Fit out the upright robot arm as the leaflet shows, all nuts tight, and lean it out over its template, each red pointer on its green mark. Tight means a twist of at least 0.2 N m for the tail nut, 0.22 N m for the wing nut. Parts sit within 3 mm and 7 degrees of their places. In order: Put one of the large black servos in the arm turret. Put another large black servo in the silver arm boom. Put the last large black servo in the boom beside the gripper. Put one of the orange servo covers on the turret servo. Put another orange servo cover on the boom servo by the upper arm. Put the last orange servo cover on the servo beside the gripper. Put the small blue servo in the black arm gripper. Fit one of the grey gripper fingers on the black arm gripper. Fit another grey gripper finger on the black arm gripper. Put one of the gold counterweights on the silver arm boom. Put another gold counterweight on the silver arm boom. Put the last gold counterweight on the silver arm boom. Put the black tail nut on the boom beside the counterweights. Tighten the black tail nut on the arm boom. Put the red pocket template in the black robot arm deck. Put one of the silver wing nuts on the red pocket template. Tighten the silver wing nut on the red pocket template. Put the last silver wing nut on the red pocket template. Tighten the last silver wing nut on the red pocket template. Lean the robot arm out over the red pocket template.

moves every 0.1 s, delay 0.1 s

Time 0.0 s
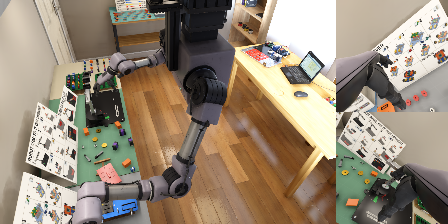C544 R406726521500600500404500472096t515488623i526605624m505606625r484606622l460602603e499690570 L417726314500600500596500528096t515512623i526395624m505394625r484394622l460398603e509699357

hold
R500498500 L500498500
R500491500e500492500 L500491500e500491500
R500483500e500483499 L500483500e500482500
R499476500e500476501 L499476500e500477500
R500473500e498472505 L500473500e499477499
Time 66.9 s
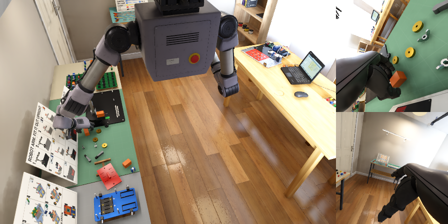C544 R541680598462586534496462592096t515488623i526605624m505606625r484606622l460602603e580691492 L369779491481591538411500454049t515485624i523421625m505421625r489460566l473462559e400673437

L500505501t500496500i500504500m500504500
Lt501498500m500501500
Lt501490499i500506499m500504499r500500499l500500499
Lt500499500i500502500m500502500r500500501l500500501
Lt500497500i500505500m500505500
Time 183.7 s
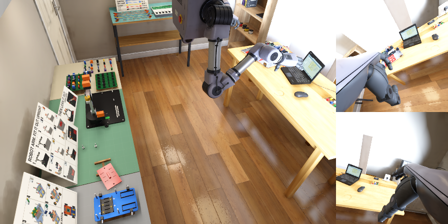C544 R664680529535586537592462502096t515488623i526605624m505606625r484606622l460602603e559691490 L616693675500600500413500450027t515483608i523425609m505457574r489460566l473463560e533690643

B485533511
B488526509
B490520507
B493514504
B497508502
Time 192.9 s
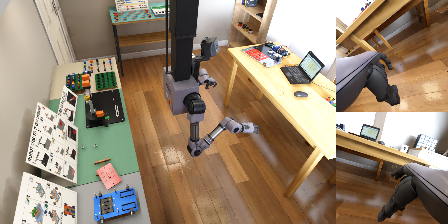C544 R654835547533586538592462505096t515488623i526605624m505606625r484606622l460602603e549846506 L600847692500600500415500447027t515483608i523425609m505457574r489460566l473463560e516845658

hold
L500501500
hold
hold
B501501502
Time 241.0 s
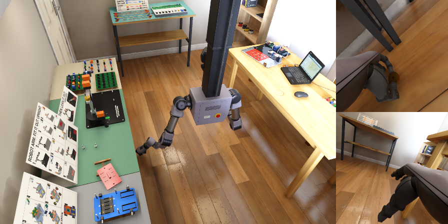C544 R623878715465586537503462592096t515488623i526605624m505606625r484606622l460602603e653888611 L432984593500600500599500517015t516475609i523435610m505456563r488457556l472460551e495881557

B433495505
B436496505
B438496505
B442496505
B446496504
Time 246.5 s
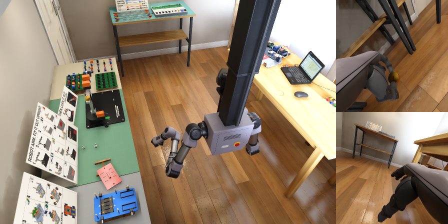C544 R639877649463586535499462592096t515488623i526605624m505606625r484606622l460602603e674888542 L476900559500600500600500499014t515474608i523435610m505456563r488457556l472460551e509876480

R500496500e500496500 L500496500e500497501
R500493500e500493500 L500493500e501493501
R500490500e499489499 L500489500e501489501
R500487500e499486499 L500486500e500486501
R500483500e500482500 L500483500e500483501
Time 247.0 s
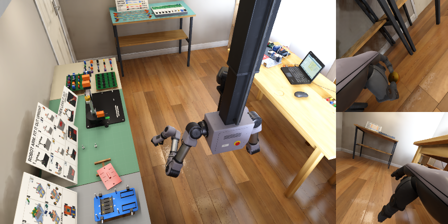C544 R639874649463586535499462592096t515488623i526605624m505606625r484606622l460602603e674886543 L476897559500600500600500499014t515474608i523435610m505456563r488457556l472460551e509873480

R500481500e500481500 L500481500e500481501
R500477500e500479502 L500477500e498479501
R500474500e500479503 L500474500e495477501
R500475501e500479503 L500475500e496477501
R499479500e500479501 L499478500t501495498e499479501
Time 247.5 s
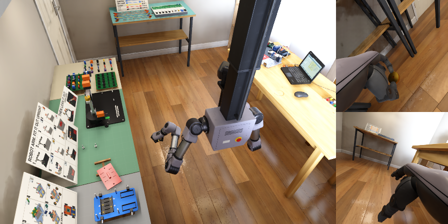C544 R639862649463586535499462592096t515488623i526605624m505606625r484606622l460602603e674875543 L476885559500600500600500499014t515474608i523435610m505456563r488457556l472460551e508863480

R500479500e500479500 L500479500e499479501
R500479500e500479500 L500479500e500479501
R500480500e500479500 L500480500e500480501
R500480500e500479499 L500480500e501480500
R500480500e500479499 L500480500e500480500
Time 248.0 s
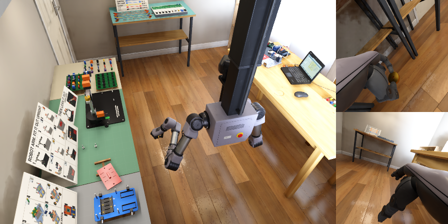C544 R639851649463586535499462592096t515488623i526605624m505606625r484606622l460602603e674864544 L476873559500600500600500499014t515474608i523435610m505456563r488457556l472460551e508851480

R500478500e500479500 L500478500e499479501
R500479500e500479500 L500479500e500479501
R500480500e500479499 L500480500e501480500
R500480500e500479500 L500479500e499479500
R500479500e500480500 L500479500e499479501
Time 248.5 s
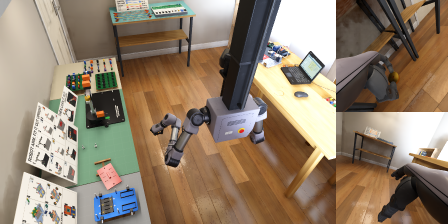C544 R639840649463586535499462592096t515488623i526605624m505606625r484606622l460602603e674853544 L476862559500600500600500499014t515474608i523435610m505456563r488457556l472460551e508840480

R500479500e500479500 L500479500e500479501
R500480500e500479499 L500480500e501480500
R500480500e500479499 L500480500e500479500
R500480500e499479499 L500480500e500479500
R500478500e500478500 L500478500e499478501
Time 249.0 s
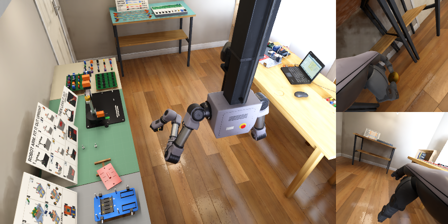C544 R639829649463586535499462592096t515488623i526605624m505606625r484606622l460602603e674842544 L476851559500600500600500499014t515474608i523435610m505456563r488457556l472460551e508829480

R500479500e500479500 L500478500e500479501
R500479500e500479500 L500479500e500479501
R500480500e499479499 L500480500e500479500
R500479500e500479500 L500479500e499479500
R500479500e500480500 L500479500e499479501
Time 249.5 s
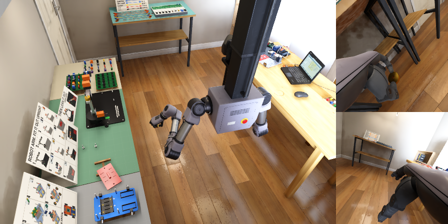C544 R639817649463586535499462592096t515488623i526605624m505606625r484606622l460602603e674831544 L476840559500600500600500499014t515474608i523435610m505456563r488457556l472460551e508818480

R500479500e500479500 L500479500e500479501
R500479500e500479500 L500479500e500479501
R500480500e499479499 L500479500e500479500
R500479500e500479500 L500479500e500479500
R500479500e500479500 L500479500e500479501
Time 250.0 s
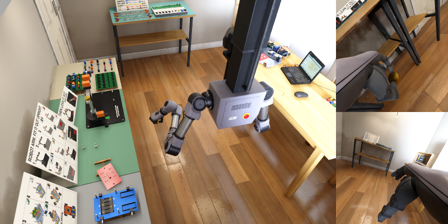C544 R639806649463586535499462592096t515488623i526605624m505606625r484606622l460602603e674820544 L476829559500600500600500499014t515474608i523435610m505456563r488457556l472460551e508807480

R500479500e500479500 L500479500e499479501
R500480500e499480500 L500480500e500479500
R500480500e499479499 L500480500e500480500
R500480500e500479500 L500480500e500479501
R500480500e500479500 L500479500e500479501
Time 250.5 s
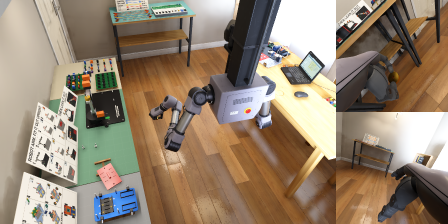C544 R639795649463586535499462592096t515488623i526605624m505606625r484606622l460602603e674809544 L476818559500600500600500499014t515474608i523435610m505456563r488457556l472460551e508796480

R500479500e500479500 L500478500e499479501
R500480500e500480500 L500480500e500480501
R500479500e500479500 L500480500e500479500
R500480500e499479499 L500480500e500479500
R500482500e499479498 L500482500e502480500
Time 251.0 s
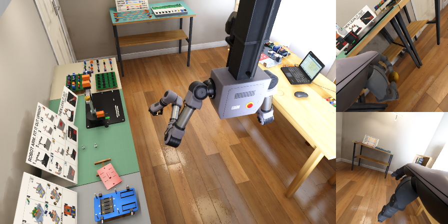C544 R639784649463586535499462592096t515488623i526605624m505606625r484606622l460602603e674798544 L476807559500600500600500499014t515474608i523435610m505456563r488457556l472460551e508785480

R500485500e499479496 L500485500e505481500
R500488500e499484497 L500488500e504485500
R500492500e499490499 L500491500e501490500
R500495500e500496500 L500495500e499495500
L500497500
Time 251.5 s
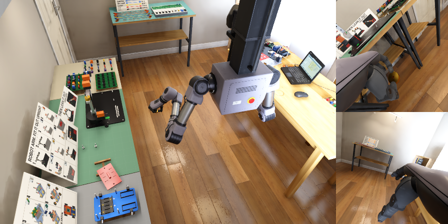C544 R639778649463586535499462592096t515488623i526605624m505606625r484606622l460602603e674789542 L476801559500600500600500499014t515474608i523435610m505456563r488457556l472460551e509777480

hold
hold
hold
R500497500 L500497500
R500494500e499494500 L500494500e499494501
R500490500e499490499 L500490500e500490501
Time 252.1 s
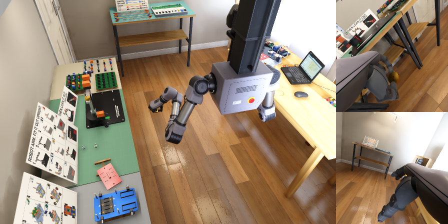C544 R639777649463586535499462592096t515488623i526605624m505606625r484606622l460602603e674788543 L476800559500600500600500499014t515474608i523435610m505456563r488457556l472460551e509776480

R500488500e499486499 L499487500e500486500
R500485500e499484500 L500485500e500484500
R500481500e499481500 L500481500e500481501
R500478500e500479501 L500478500e499479501
R500476500e500479502 L500475500e496478501
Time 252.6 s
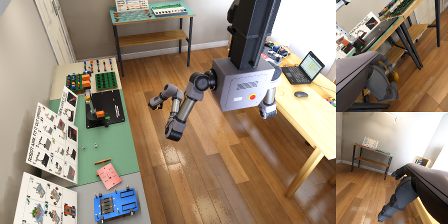C544 R639770649463586535499462592096t515488623i526605624m505606625r484606622l460602603e674781543 L476793559500600500600500499014t515474608i523435610m505456563r488457556l472460551e509769480

R500474500e500479504 L500474500e495477501
R500475500e500479503 L500475500e497477501
R500479500e500480500 L500479500e499480501
R500480500e500480500 L500480500e500480501
R500480500e500479500 L500480500e500480501
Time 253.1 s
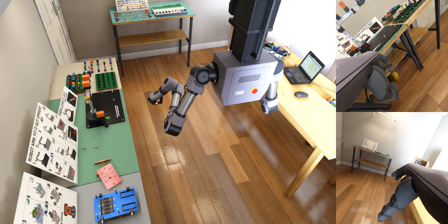C544 R639757649463586535499462592096t515488623i526605624m505606625r484606622l460602603e674770544 L476780559500600500600500499014t515474608i523435610m505456563r488457556l472460551e508757480

R500479500e500479500 L500479500e500479500
R500480500e500479499 L500480500e501479500
R500480500e499479499 L500480500e500479500
R500478500e500479500 L500478500e499478501
R500479500e500479500 L500478500e499479501
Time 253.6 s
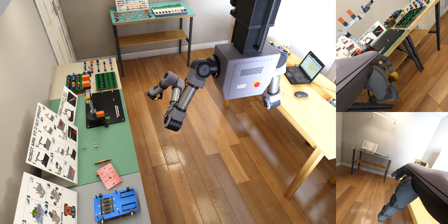C544 R639746649463586535499462592096t515488623i526605624m505606625r484606622l460602603e674759544 L476769559500600500600500499014t515474608i523435610m505456563r488457556l472460551e508746480

R500480500e500479500 L500479500e500479501
R500481500e499480499 L500481500e501480500
R500478500e500479501 L500479500e499479500
R500478500e500479501 L500478500t501496499i499507497e499479501
R500479500e500479500 L500479500e499479501
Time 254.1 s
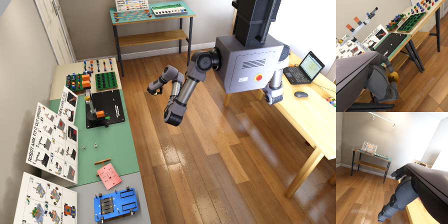C544 R639735649463586535499462592096t515488623i526605624m505606625r484606622l460602603e674748544 L476758559500600500600500499014t515474608i523435610m505456563r488457556l472460551e508735480

R500480500e499479500 L500480500e500479501
R500480500e499479500 L500479500e500479500
R500480500e500480500 L500480500e500480500
R500480500e500480500 L500480500i499505497e500480500
R500480500e500480500 L500480500e500480501
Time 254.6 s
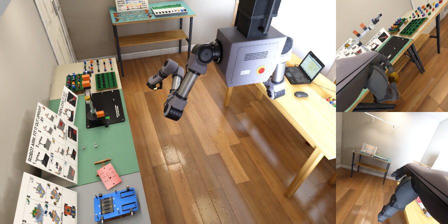C544 R639724649463586535499462592096t515488623i526605624m505606625r484606622l460602603e674737544 L476747559500600500600500499015t515475609i522436610m505456563r488457556l472460551e508724480

R500480500e500479500 L500480500t501496498e500480501
R500481500e500480499 L500480500e500480500
R500481500e499479499 L500480500t501495498e500479500
R500480500e499480500 L500480500t501494498e500479500
R500479500e500479500 L500479500e500479501
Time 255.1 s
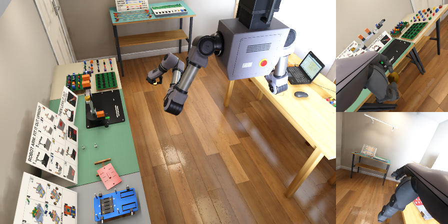C544 R639714649463586535499462592096t515488623i526605624m505606625r484606622l460602603e674726543 L476736559500600500600500499015t516475609i522436609m505456563r488457556l472460551e508713480

R500479500e500479500 L500479500t501494497e500479501
R500479500e500479500 L500479500e500479501
R500479500e500479500 L500479500e500479500
R500478500e500479501 L500478500i499506497e499479501
R500479500e500479500 L500479500t501494497i499507497e499479500
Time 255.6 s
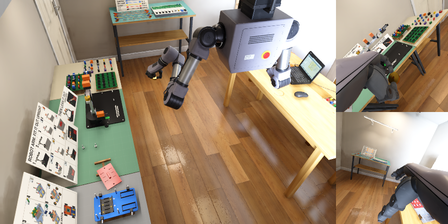C544 R639702649463586535499462592096t515488623i526605624m505606625r484606622l460602603e674715543 L476725559500600500600500499015t516475609i523435609m505456563r488457556l472460551e508702480

R500479500e500479500 L500479500t501493497e500479500
R500480500e500479500 L500480500e500479500
R500480500e500480500 L500480500e500480501
R500480500e499479500 L500479500e500480501
R500479500e499479500 L500479500e500479501
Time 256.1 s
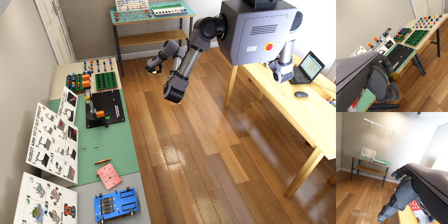C544 R639691649463586535499462592096t515488623i526605624m505606625r484606622l460602603e674704544 L476714559500600500600500499015t515475609i523435609m505456563r488457556l472460551e508691480

R500481500e499479499 L500481500e501480500
R500483500e499479498 L500483500e503480500
R500486500e499480496 L500486500e504482500
R500490500e499486498 L500490499e503487500
R500493500e500492500 L500493500e500492500
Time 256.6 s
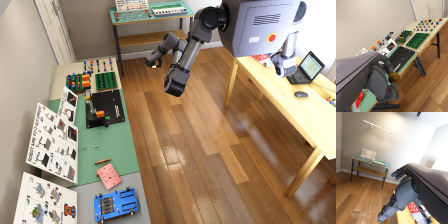C544 R639682649463586535499462592096t515488623i526605624m505606625r484606622l460602603e674693543 L476705559500600500600500499015t515475609i523435609m505456563r488457556l472460551e509681480

Re500497501 L500495500
hold
hold
hold
B500501500
B498506500
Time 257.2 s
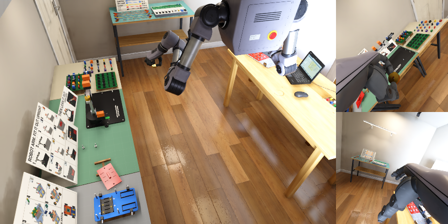C544 R639680649463586535499462592096t515488623i526605624m505606625r484606622l460602603e674691542 L476703559500600500600500499015t515475609i523435609m505456563r488457556l472460551e509679480

B496515501
B494525502
B491534502
B489542502
B487549502
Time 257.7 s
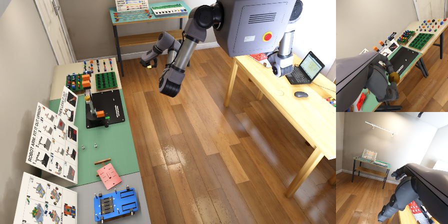C544 R629680645463586535499462592096t515488623i526605624m505606625r484606622l460602603e665691538 L468703554500600500600500499015t515475609i523435609m505456563r488457556l472460551e500679475

B486556503
B484561503
B483565504
B482567504
B482568504
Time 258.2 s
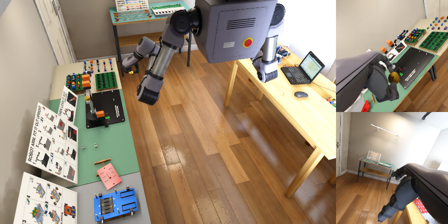C544 R601680630463586535498462592096t515488623i526605624m505606625r484606622l460602603e638691523 L440703537500600500600500500015t515475609i523435610m505456563r488457556l472460551e474679458

B482569503
B483566503
B484562503
B485559504
B486553503
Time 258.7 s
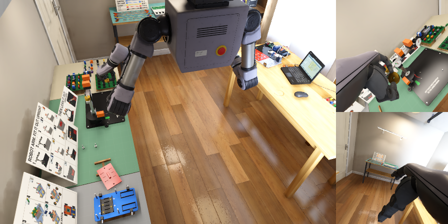C544 R568680612462586534497462592096t515488623i526605624m505606625r484606622l460602603e606691506 L408703517500600500600500501015t515475609i523435610m505456563r488457556l472460551e443679439

B488546503
B490538502
R501499501 B492530501
B495520501
B497510501
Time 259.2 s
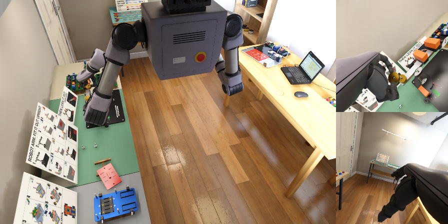C544 R545680600462586534496462592096t515488623i526605624m505606625r484606622l460602603e585691494 L386703503500600500600500502015t515475609i523435610m505456563r488457556l472460551e422679426

hold
hold
hold
hold
hold
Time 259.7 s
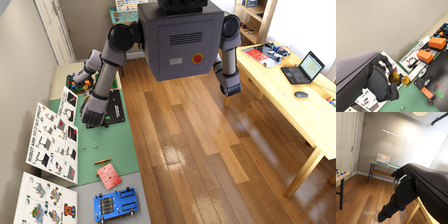C544 R543680598462586534496462592096t515488623i526605624m505606625r484606622l460602603e583691493 L385703502500600500600500503015t515475609i523435610m505456563r488457556l472460551e420679424

L497507502
L495515504
L493519505499500500500
L493518504
L494513503
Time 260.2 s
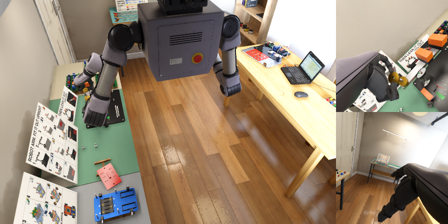C544 R543680598462586534496462592096t515488623i526605624m505606625r484606622l460602603e583691493 L382709503500600499600500503015t515475609i523435610m505456563r488457556l472460551e422680425

L496509502500500500500
L498505502
hold
L500501500
hold
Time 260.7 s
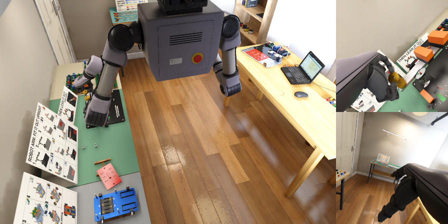C544 R543680598462586534496462592096t515488623i526605624m505606625r484606622l460602603e583691493 L381713504500600499600500502015t515475609i523435610m505456563r488457556l472460551e423681426

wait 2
L500501500501500499500
L500503500502500497500
L501504499503500496500
L501505499
L501506500501500499500i499506498
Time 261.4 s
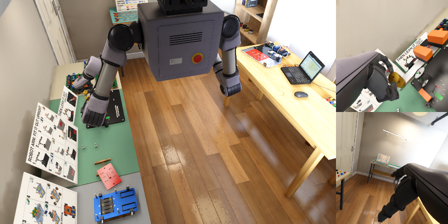C544 R543680598462586534496462592096t515488623i526605624m505606625r484606622l460602603e583691493 L381714504503600502600497502015t515475609i523435609m505456563r488457556l472460551e420679424

L500506500
L500505500
L500505500
L501505500
L500505500
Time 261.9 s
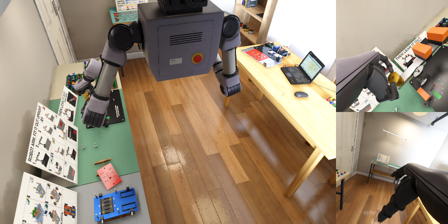C544 R543680598462586534496462592096t515488623i526605624m505606625r484606622l460602603e583691493 L381717504504600502600496502014t515475608i523435610m505456563r488457556l472460551e422679423

L500506500t502494497
L500506500
L500505500
L500505500
hold
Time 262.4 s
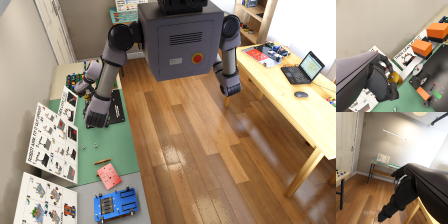C544 R543680598462586534496462592096t515488623i526605624m505606625r484606622l460602603e583691493 L381720504504600502600496502014t516475608i523435610m505456563r488457556l472460551e424680423

hold
hold
Lt501497499i500503499
Lt499500500i500501500
Lt500501500i500499500
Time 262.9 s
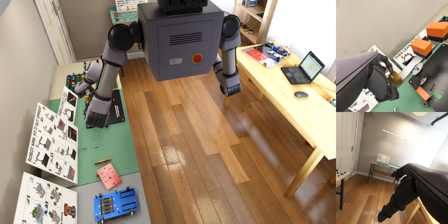C544 R543680598462586534496462592096t515488623i526605624m505606625r484606622l460602603e583691493 L381721504504600503600496502015t516475608i523434610m505456563r488457556l472460551e424680423

hold
Lt500502500i500499500
Lt500502500i500498500
Lt500505500i500495500m500500501
Lt500506500i501492499m500501505r500502504l500501504
Lt500504500m500502507r500501505
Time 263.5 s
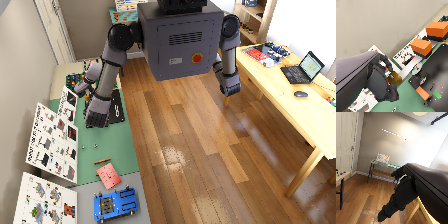C544 R543680598462586534496462592096t515488623i526605624m505606625r484606622l460602603e583691493 L381721504504600502600496502019t515478608i523431610m505456563r488457556l472460551e424680423

Lm500501507r500501505l500501505
Li500499500m500500506r500501505l500501504
Lr500501505l500501504
L500496500m500499503r500501504l500501503
L500488500
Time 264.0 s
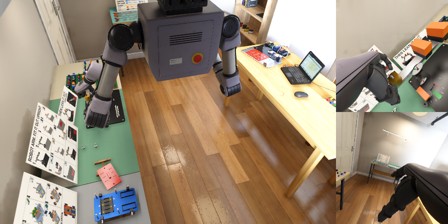C544 R543680598462586534496462592096t515488623i526605624m505606625r484606622l460602603e583691493 L381721504504600502600496502026t515482608i523425610m505457573r489460564l473462558e424680423

L499482500
L499481500
L499486500
hold
hold
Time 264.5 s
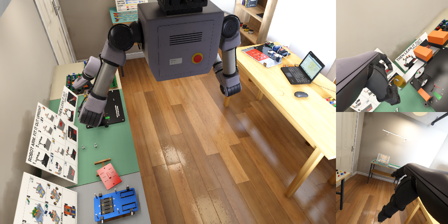C544 R543680598462586534496462592096t515488623i526605624m505606625r484606622l460602603e583691493 L381713504504600503600496502026t515482608i523425610m505456574r489460566l473462559e418677423

hold
Lt500500501i500499502m500500501
Lt500504508i500493510m500500512r500501505l500500501
Lt500515515i501482515m500491532r500499524l501503514
Lt500526513i502476512m500462546r499473550l499490539
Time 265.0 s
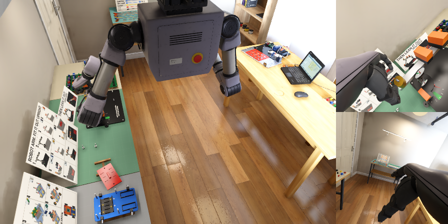C544 R543680598462586534496462592096t515488623i526605624m505606625r484606622l460602603e583691493 L381713504504600502600496502031t515484613i524420617m505457582r489461569l473463560e418677423

Lt500524507i502481505m500440537r496446550l492457547
Lm500448518r495437529l487436529
Lt500506499i500495499m500474502r497463507l490450506
Lt500502499m500490499r498483498l495476495
Lr499493499l498492497
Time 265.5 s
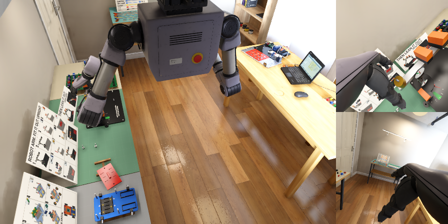C544 R543680598462586534496462592096t515488623i526605624m505606625r484606622l460602603e583691493 L381713504504600502600496502096t515511623i526396625m505397625r485400623l462405606e418677423

Lm500497500
Lt500501500l499497498
L501501499t500493501i500502500m500502500r500501500l500501501
L502508495500499500500t500489502i500505501m500506500r500505500l501503502
L504516490500498500500t500486501i499508501m500509500r501509500l501505503
L507526483500496500500t500488500i499509500m500510500r501510500l502508503
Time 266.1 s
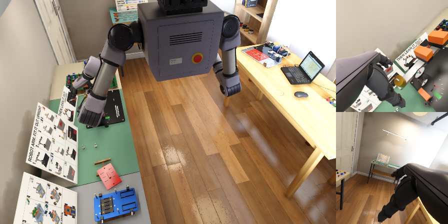C544 R543680598462586534496462592096t515488623i526605624m505606625r484606622l460602603e583691493 L381714503504600502600496503094t515506624i526397625m505396625r484396622l461401605e419677422

L510534477499495501500t500489500i499510500m500511500r501511500l502509503
L514543474499493501500t500489500i499510500m500511500r501510500l502508502
L518548476499491501500t500491500i499510500m500511500r501511500l502508501
L521552483499490501500t500491500i499511500m500511500r501511500l501507500
L524552493499490501500t500495500i499511500m500511500r501511500l501505500
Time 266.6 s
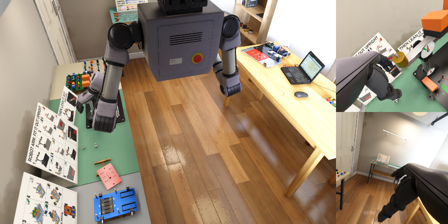C544 R543680598462586534496462592096t515488623i526605624m505606625r484606622l460602603e583691493 L387733492503600501599497514060t515488624i524413625m505413625r486413622l464415609e437680416

L523549507499490501500i500505500m500505500r500504500l501506500
L519543518500491501500t500502500i500501500m500499500r500504500
L513537524500493501500t500496500i500502500m500501500
L509532523500495501500t500501500i500502500
L504526521500496501500t500498500m500501500
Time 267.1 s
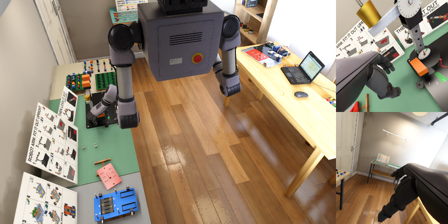C544 R543680598462586534496462592096t515488623i526605624m505606625r484606622l460602603e582691493 L398758496501600500595499530048t515484624i523422625m505420625r487423622l466423609e456689432

L501520517500496500500t500492499i500505500m500503500
L500514512t500499500i500501500m500501500
L500510507500499500500t500502500
L500506502i500498500
L500503501500499501500
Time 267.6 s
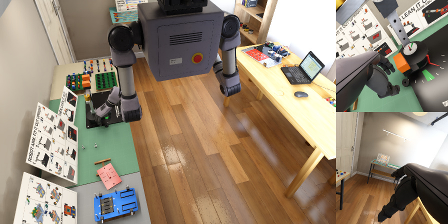C544 R543680598462586534496462592096t515488623i526605624m505606625r484606622l460602603e583691493 L399768504501600500594499535041t515480624i523425625m505424625r487424622l466423609e457692444

L500502501
hold
hold
hold
L500507502500497499500
